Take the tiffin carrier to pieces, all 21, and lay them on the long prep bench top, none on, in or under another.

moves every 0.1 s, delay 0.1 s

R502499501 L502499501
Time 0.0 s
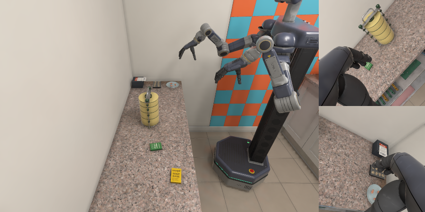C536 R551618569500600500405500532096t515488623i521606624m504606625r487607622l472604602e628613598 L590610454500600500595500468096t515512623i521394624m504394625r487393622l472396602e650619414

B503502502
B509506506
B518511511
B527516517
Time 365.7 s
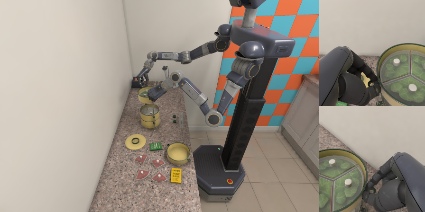C536 R469647513518588456408499461000t516536624i516556625m507545563r490542556l478542551e550620583 L484646475481588543592500539000t516463624i517443625m506455563r490458556l478458551e568649425

R501480503 L502481499
R503482505500501500500 L503483501500501500500
R509488515500505500500 L505488508500504500500
R517494526500508500500 L507494516500507500500
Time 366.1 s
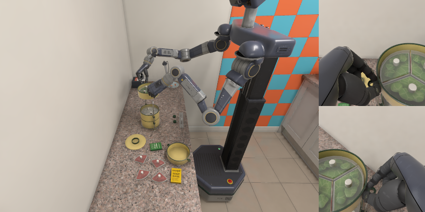C536 R469640513518588456408500461000t516536624i516556625m507545563r490542556l478542551e549617584 L484640476482588543592500538000t516463624i517443625m506455563r490457556l478458551e565646425

R523497532500510500500 L509496523500509500500e492496501
R525497534500511500500 L509497526500511500500e492496501
R526497533500511500500 L509499526500511500500e493496503
R526498532500511500500e530510521 L508499526500511500500
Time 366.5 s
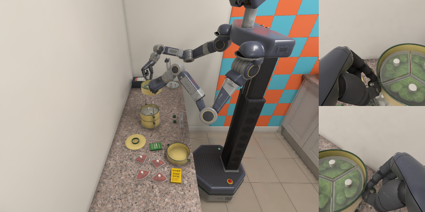C536 R479639527510588454403499477000t516536624i516556625m507545563r490542556l478542551e563625596 L488639487489588546597500523000t517463624i517443625m506455563r490457556l478458551e561645427

R525499531500511500500 L508499526500511501500
R525499531500511500500 L508499526500511501500
R525498532500511499500 L509498527500511500500
R525498532501511499500 L510497528500511500500
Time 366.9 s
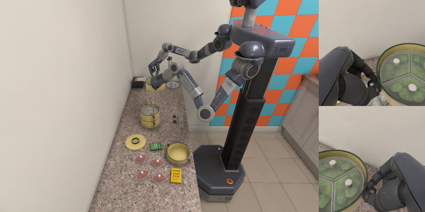C536 R488639538503588453400499492000t516536624i516555625m507545563r490542556l478542551e574629601 L491639498496588547600500509000t516463624i517443625m506455563r490457556l478458551e559644429

R526498531501511500500 L510497528500511500500
R527497530500511500500e532509506 L510497527500511500500
R527497529500511500500e532507505 L509497527501511501500
R527498529501511500500 L509499527501511501500
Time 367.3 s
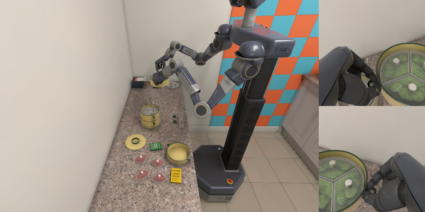C536 R500639553494588453401499511000t516536624i516555625m507545563r490542556l478542551e592635604 L496639513505588547599500490000t517463624i517443625m506455563r490457556l478458551e554641434

R526498528500511499500 L509499527500511500500
R526498528500511499500 L508498528500511500500
R526498529500512500500 L507498529500511500500e488489511
R526499529501512500500 L507499530500511501500e488488511
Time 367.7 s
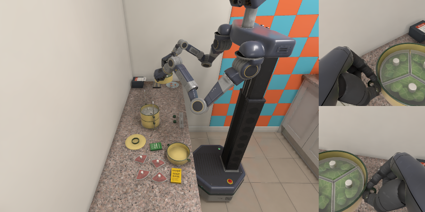C536 R510639565486588454404499528000t516536624i516555625m507545563r490542556l478542551e606640601 L500639526513588545596500473000t517463624i517443625m506455563r490457556l478458551e550637439

R527503527501511499500 L507501530501511501500
R526506526500511499500 L508504530501511500500
R526511526500511500500 L508509530500511500500
R525516525501510500500e520524460 L508514529500510501500
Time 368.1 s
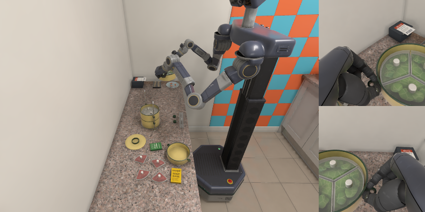C536 R521641577479588457410500544000t516536624i516555625m507545563r490542556l478542551e619647592 L503641541521588542590500456000t517463624i517443625m506455563r490457556l478458551e547634446

R522521522501509500500e508529447 L508520526501509501500
R519524519501508500500e498527439 L507523523501508500500
R516526517500508500500e485523430 L506526520500507500500
R515528514500507499500e476516429 L504528517500506501500
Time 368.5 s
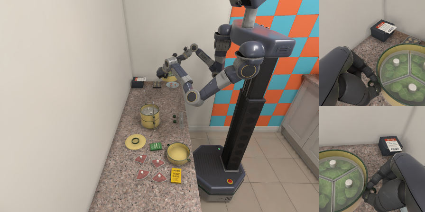C536 R529651587472588461417499555000t516536624i516555625m507545563r490542556l478542551e618659564 L507651553526588539583500444000t517463624i517443625m506455563r490457556l478458551e547634452

R514530512501506499500 L504529515501505501500
R514529512501505499500 L505529515501505501500
R514528514501506500500 L506528515500506500500
R515528514501506500500e493497474 L506528516500506500500
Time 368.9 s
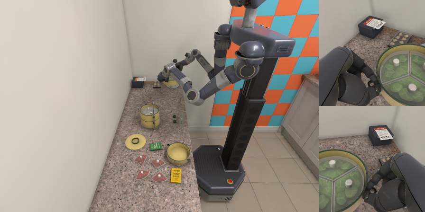C536 R534665592470588463422500563000t516536624i516555625m507545563r490542556l478542551e609660540 L509664561530588537578500437000t517463624i517443625m506455563r490457556l478458551e550636457

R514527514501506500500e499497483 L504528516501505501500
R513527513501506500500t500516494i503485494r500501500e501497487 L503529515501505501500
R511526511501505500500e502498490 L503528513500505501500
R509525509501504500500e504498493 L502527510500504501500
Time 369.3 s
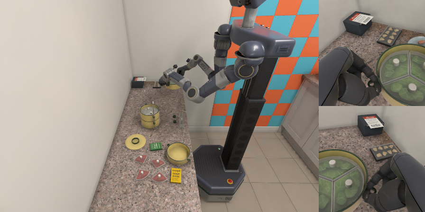C536 R540679598467588466428500569000t516536624i517555625m507545563r490543556l478542551e609659532 L512678569533588534572500430000t517463624i517443625m506455563r490457556l478458551e551635465

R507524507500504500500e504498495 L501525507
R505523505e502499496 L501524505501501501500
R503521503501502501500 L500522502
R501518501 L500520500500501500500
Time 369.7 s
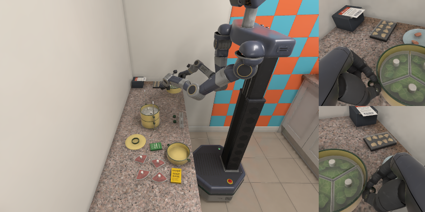C536 R542691600466588467431501573000t517536624i517556625m507545563r490543556l478542551e609658529 L513690572534588533569500428000t517463624i517443625m506455563r490457556l478458551e554635470

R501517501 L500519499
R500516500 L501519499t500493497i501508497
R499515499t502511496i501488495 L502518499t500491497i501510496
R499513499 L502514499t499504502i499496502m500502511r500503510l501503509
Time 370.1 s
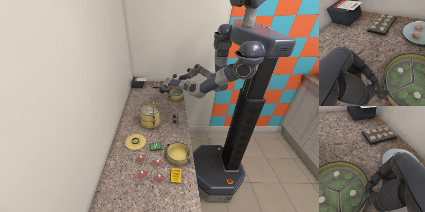C536 R543700601465588468432500573000t514541622i518551624m507545563r490543556l478542551e609658528 L513699572534588532568500427000t516458622i518448623m506455563r490457556l478458551e556634475

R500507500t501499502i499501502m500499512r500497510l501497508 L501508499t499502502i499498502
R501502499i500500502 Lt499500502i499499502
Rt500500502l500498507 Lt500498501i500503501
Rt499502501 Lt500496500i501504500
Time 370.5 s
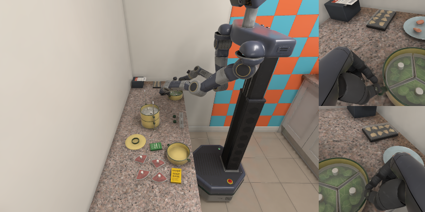C536 R543702601465588468432499573000t515541624i516553626m507543572r490540564l479539557e609658529 L513702572534588532568500427000t515461624i516446626m507457573r490460565l479461559e556634477

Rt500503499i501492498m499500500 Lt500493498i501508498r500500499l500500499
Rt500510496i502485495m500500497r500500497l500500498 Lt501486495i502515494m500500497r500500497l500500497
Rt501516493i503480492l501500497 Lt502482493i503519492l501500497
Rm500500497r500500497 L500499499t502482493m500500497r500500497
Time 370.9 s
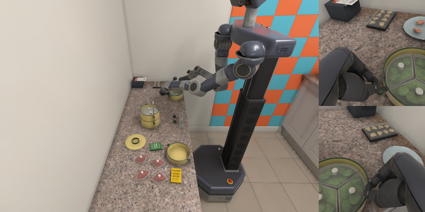C536 R543702601465588468432499573000t516542624i516552626m506544574r490540565l478539559e609658529 L513702572534588532569500427000t515459624i517448626m506457573r490460565l479461558e556634477

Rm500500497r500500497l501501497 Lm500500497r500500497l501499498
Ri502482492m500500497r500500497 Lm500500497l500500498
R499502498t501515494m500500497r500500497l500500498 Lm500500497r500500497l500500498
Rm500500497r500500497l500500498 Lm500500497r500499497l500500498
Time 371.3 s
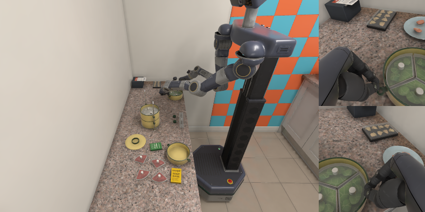C536 R543702601465588468432499573000t516542624i518551626m506544569r490540561l479540555e609658529 L513702572534588532569500427000t515458624i518449626m507457569r490460561l479461555e556634477

Rm500500497l500500498 L500494498t502485494i501516493m500500499r500499498
Rm500500497r500501497l500501498 L500485495t501493497i500508497m500500502r500500502l500500502
Rm500500497l500501498 L500476491t501504499i498498499m500500506r500500502l500501504
L500469488t500508500i496492500m500500506r500500506l500501503
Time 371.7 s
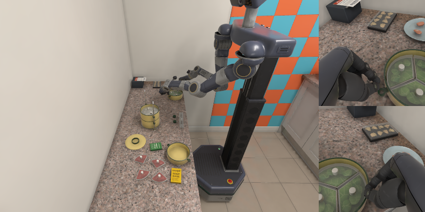C536 R543702601465588468432499573000t515542624i517551625m506544565r490540558l479540552e609658529 L512698571534588532569500427000t515458624i520449626m507457568r490460560l479461555e555636471

Rm500501498r500501499l500501499 L499465485499497500500t500507500i498492500m500500505l500500502e491503472
L500465480497494500500t500507501i498492500r500500504l500500502
Rm500501499r499502499l500501499 L501469476496490501500t500506501i498494500
L500476473494486501500t500504500l501500502
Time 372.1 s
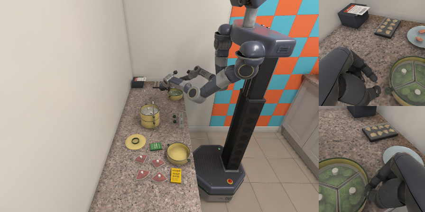C536 R543702601465588468432499573000t515542624i517551625m506545563r490542556l478541551e609658529 L512683563531589532574499432003t515467624i516440625m507457574r490460565l478461558e552638458

R500498499t502514494i503484493m500500501r500501500l500500501 L500483472493485501500t500503500i499497500
R501489500t501507497i501493497m500499505r500500503l501499503 L499488474493484501500l500500501
R501481499502499498500t500495500i499506500m500499509r500498509l501498506 L498492475492484501500t500502500i500498500
R499478497506496496500t501492501i499510500m500501508r500499506l501498507 L499494475492484501500
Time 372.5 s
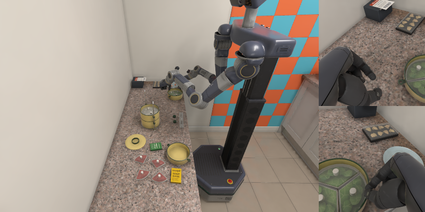C536 R542700601465588468432500573000t515541624i517551625m506544564r490543557l478541552e610658529 L511676553522593530586496449008t515470624i515437625m507457574r490460566l479461560e554641453

R496481494508494494500t500492501i499509500m500500506r500499503 L499494475493483501500i500498500
R494488492510493491500t500492500i499508500r500500502l500499503 L499494475493483501500t500501500
R493493491511492490500t500493500i499507500 L498494475492484501500t500501500i500498500e498499498
R492496491512492491500m500500501r500500502l500500501 L498494476492484501500
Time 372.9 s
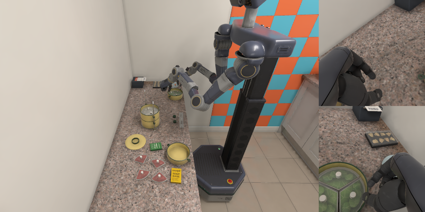C536 R541693599479595478425499566005t515532624i516561625m506544574r490541564l479539559e612658530 L509673540513596524597493477010t515471624i515435625m507457574r490460566l478461560e556643450

R492499490512492491500t500495500i499505500m500500501 L498494476492484501500t500502500i500498500
R492501489511492491500i500503500r500499501 L500494476492484501500
R494506490510493492500t500497500i500503500 L499494476492484501500t500502500
R495513493509495493500 L498495476492483501500
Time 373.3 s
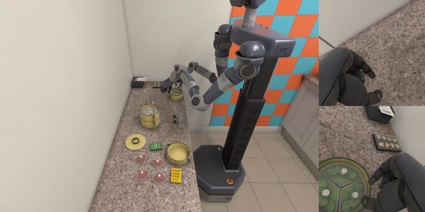C536 R538693595495600493417499556014t515526624i515567625m506544575r490540566l479539560e614658530 L508671529505599515600494503013t515473624i515433625m507457574r490460566l478461560e555642451

R496517495506497496500 L496495474492483501500t500501500i499498500
R499517498 L492495473492484501500
R501513500500499500500 L485496473493486501500t500501500
L477497474495488501500e491491497
